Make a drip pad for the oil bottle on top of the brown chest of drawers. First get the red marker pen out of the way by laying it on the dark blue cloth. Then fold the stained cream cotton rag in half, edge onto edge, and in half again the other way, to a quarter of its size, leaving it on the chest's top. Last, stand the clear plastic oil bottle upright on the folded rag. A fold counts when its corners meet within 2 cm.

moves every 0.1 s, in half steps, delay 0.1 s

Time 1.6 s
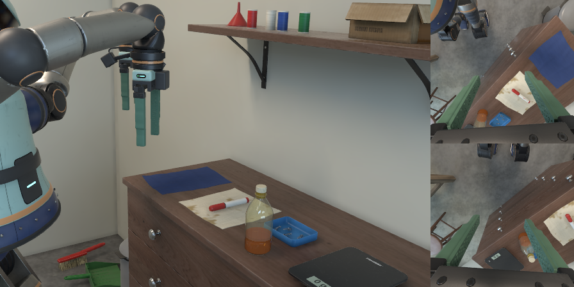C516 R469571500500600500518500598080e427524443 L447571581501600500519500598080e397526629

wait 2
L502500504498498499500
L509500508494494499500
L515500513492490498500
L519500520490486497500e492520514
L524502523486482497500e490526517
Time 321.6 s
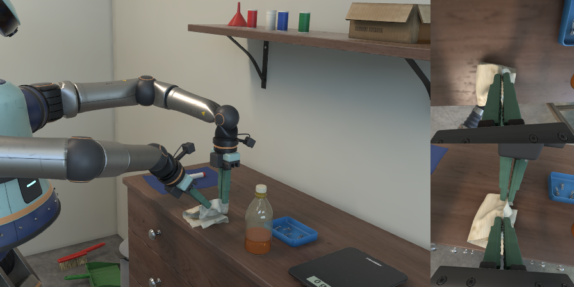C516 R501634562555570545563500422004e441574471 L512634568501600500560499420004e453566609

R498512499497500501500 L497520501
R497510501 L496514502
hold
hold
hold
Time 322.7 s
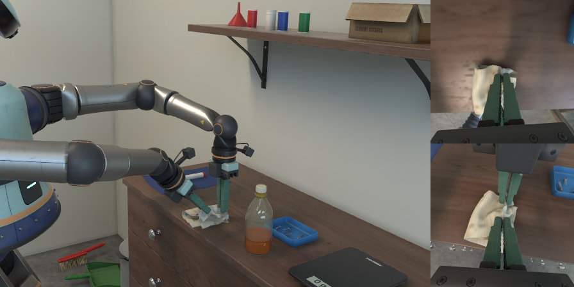C516 R500637562555571544563500422004e441576471 L511640567501600499560499420004e453568609

R492506502 L490510501
R490506501 L490510501
R488506500 L489508499499500502500
R489506499 L489508499
R489504499 L488508498
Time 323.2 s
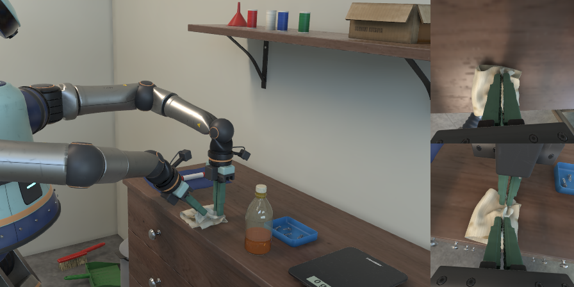C516 R498639562554571545563500422004e441577471 L509643567501600499560499420004e452569611

R488504498 L488508498
R489504496 L488508498
hold
L496506502
R499500502
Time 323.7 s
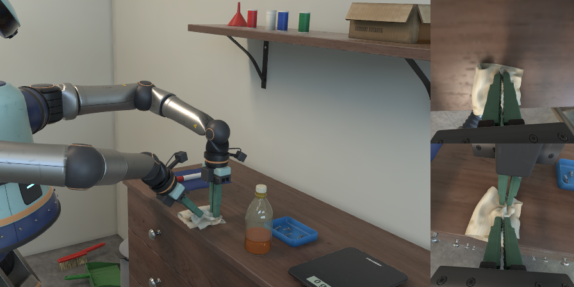C516 R496640561555571545563500422004e441577469 L506644567501600499560499420004e451570612

L499504502502500501500
hold
hold
R503500502 L502504504
R506500506 L508504507
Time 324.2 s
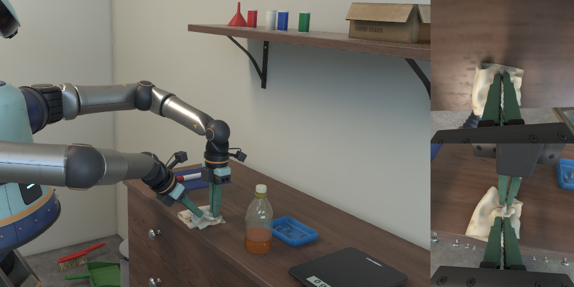C516 R496640561554571545563500422004e441577470 L506644567501600499560499420004e451569612

R513500510 L512504511
R518500513 L517504514
R520500514 L519504515
R517498514 L519504515
R515500511 L515502513
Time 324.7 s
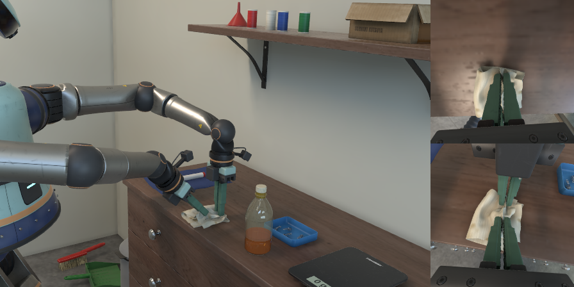C516 R500640565554571545563500422004e440578475 L510644570500600499560499420004e452570611

R509500508 L511502509
R505500503
hold
hold
L502502501500500500513
hold
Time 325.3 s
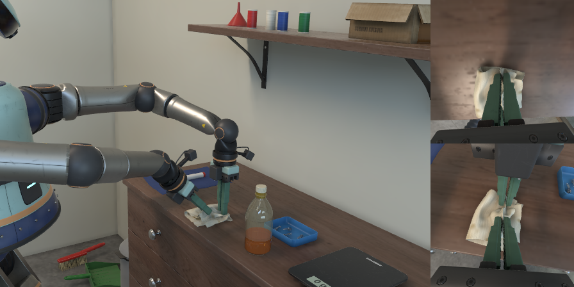C516 R501640566554571545563500422004e439579476 L512644571500600499560499420004e453570610

L502504501
hold
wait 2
L499502502
hold
hold
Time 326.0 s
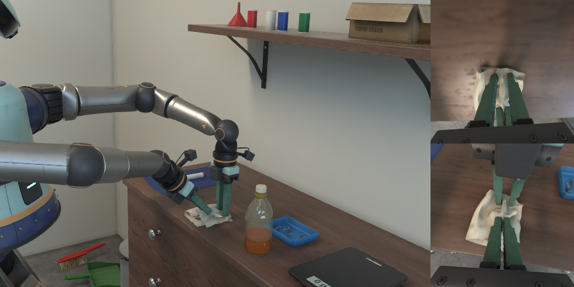C516 R501640566554571545563500422004e439579476 L512644572500600499560499420017e453570610

hold
L500504500499500497500
L500504500498500496500
hold
L500504500
hold
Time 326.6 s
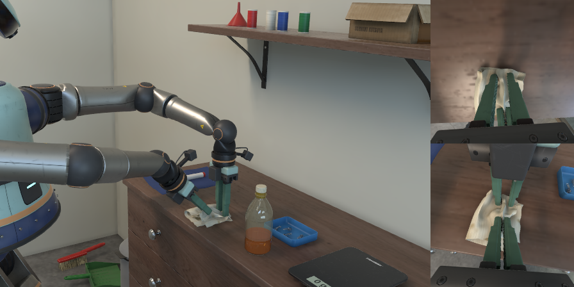C516 R501640566554571545563500422004e439579476 L512645572502600498560497420017e452571612

hold
L500504500500500500512
hold
L499504502
hold
hold
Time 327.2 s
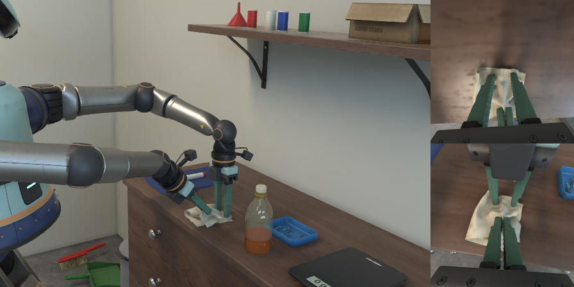C516 R501640566554571545563500422004e439579476 L512645572502600498560497420029e452571612

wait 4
L499504502501500503500
hold
L500504500
hold
hold
L500504500502500501511
L501504498
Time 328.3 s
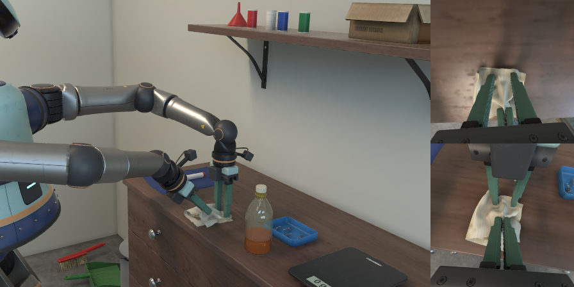C516 R501640566554571545563500422004e439579476 L512645572501600498560498420029e452571611

L502504497
hold
L501504498
hold
hold
R499502502 L501496498
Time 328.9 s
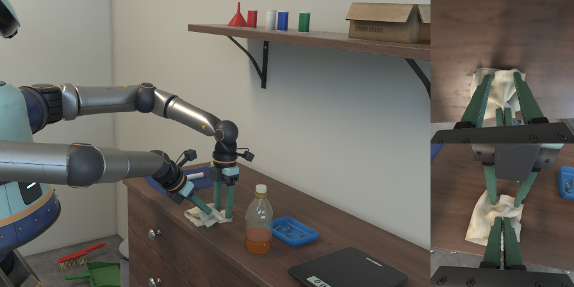C516 R501640566554571545563500422004e439579476 L512645571501600499560499420040e453571610

R497506501 L501486498
R495508502 L503480499
R495508502 L503476499
R493508501 L505476498
R493510501 L505478498
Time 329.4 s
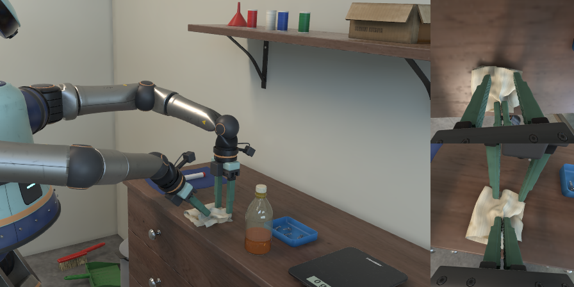C516 R500641566554571545563500422004e439579476 L513640571501600499560499420040e452569611

R496510500 L505480498
R495508502 L507482499
L504490500
R498504499
hold
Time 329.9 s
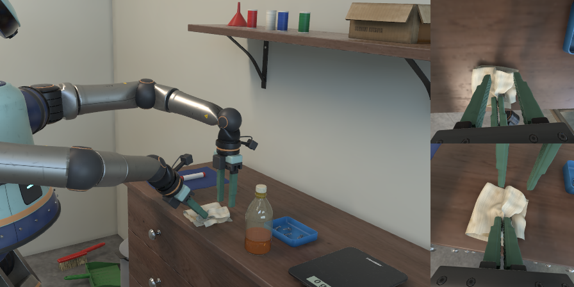C516 R499643566554571545563500422004e439580476 L514636571501600499560499420040e453568610

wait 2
R503502499500500500512
R504504498
R503504495
R503502495
hold
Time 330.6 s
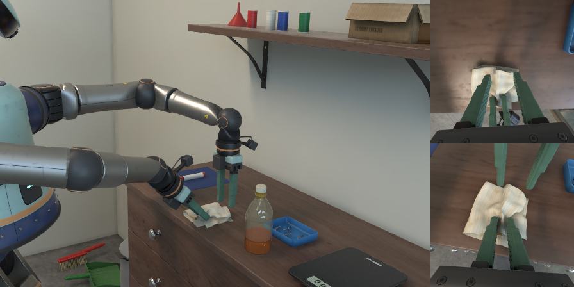C516 R499644565554571545563500422016e439581476 L514636571501600499560499420040e453568610

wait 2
R501502498
R501504498
R500504500
R500504500497502501500
L500500500
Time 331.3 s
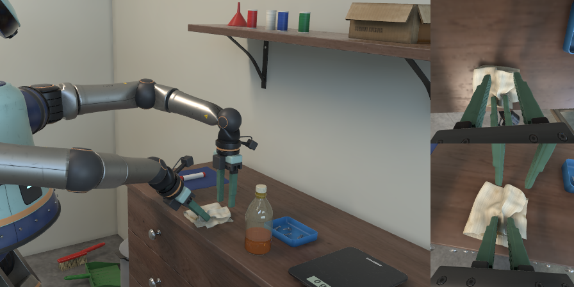C516 R499644565555571544563500422016e439581476 L514636571501600499560499420040e453568610

R500502500500500500500
hold
hold
R501504498499500502512
R505504496
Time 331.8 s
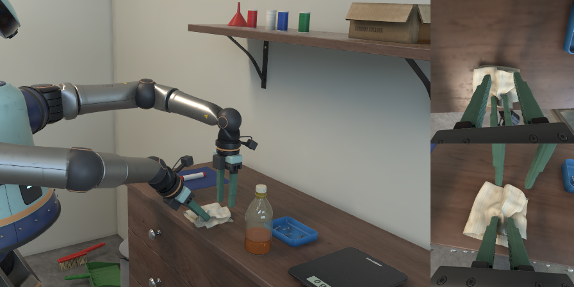C516 R499644565555571544563500422016e439581476 L514636571501600499560499420040e453568610

R506504494
R504504493
R503504495
hold
hold
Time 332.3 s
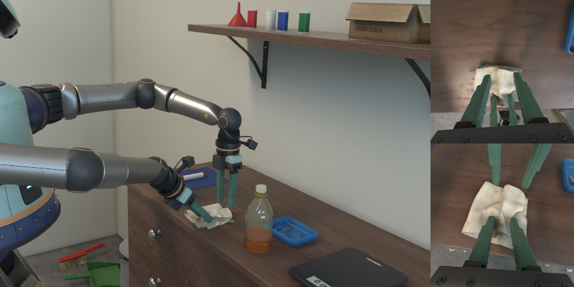C516 R500644564554571544563500422028e439581475 L514636571501600499560499420040e453568610

hold
R501504498498500499500
hold
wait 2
R501504498498502499500
hold
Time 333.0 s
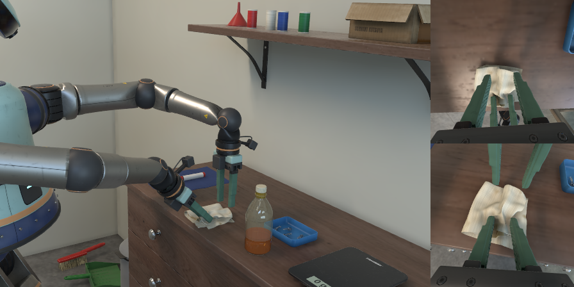C516 R500644564555571544563499422028e439581475 L514636571501600499560499420040e453568610

R500504500497500501500
hold
hold
R500504500498500499500
hold
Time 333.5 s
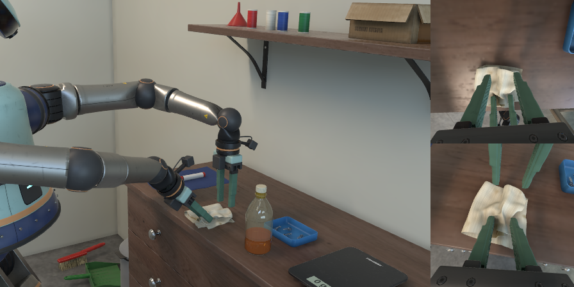C516 R500644564555571543563498422028e439580476 L514636571501600499560499420040e453568610

hold
R502504497498500499512
R504504493
R507506492
R503506495499500502500
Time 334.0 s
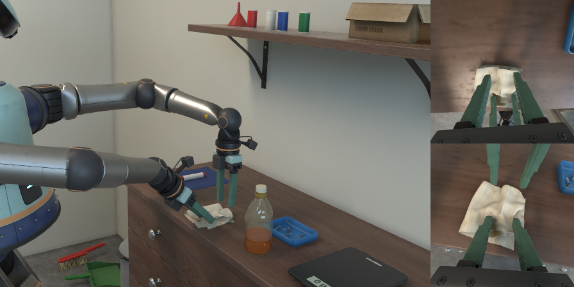C516 R501644563556571543563497422040e440580475 L514636571501600499560499420040e453568610

hold
hold
R499494497 L505498487500500500521
R498484496 L508496474
R495478497 L507496467499500502500
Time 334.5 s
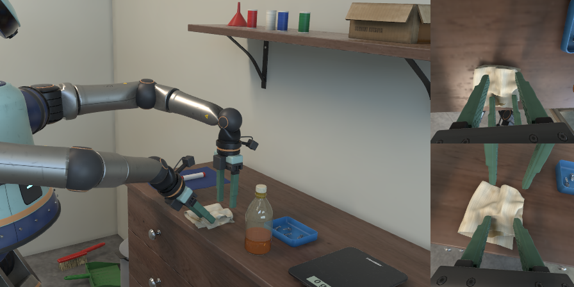C516 R501643562556571542563497422040e440580474 L514636569501600499560499420050e453568609

R490480497502500501500 L505496464498500503500
R487488495 L498500460496500507500
R485494494503500502500 L494500462492500509500
R482498495502500504500 L491500463491500508500
R483500493502500504500 L491500463492500509500
